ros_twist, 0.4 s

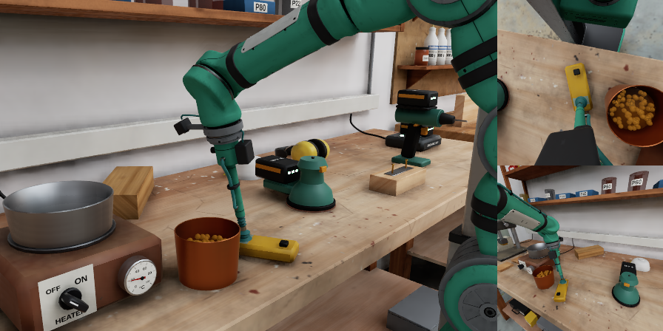R 87 -424 922, -20 5 -98, 90 40 -16, 0. Camera 648 138 1276, -69 -68 -25, -70 71 1

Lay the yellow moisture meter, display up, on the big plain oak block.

twist: {linear: {x: 0.002, y: -0.014, z: 0.037}, angular: {x: 0.00, y: 0.00, z: 0.00}}
gripper: {position: 0.000}
